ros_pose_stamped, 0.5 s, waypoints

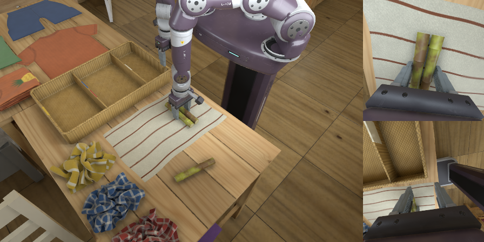R 222 -206 143, 0 0 -100, -100 0 0, 55. L 318 -26 19, 0 0 -100, 100 -3 0, 55. Base. Camera 778 462 831, -42 -44 -79, -72 69 -1
right_pose: {position: {x: 0.2223, y: -0.2064, z: 0.1430}, orientation: {x: 0.706, y: -0.708, z: -0.001, w: 0.000}}
right_gripper: {position: 0.0554}
left_pose: {position: {x: 0.3185, y: -0.0260, z: 0.0191}, orientation: {x: -0.716, y: -0.698, z: 0.001, w: 0.003}}
left_gripper: {position: 0.0555}
base: {forward: 0.0000, left: 0.0000, turn_left: 0.000}

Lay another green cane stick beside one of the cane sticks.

right_pose: {position: {x: 0.2223, y: -0.2064, z: 0.1430}, orientation: {x: 0.706, y: -0.708, z: -0.001, w: 0.001}}
left_pose: {position: {x: 0.3186, y: -0.0260, z: 0.0193}, orientation: {x: -0.716, y: -0.698, z: 0.000, w: 0.002}}
left_gripper: {position: 0.0561}
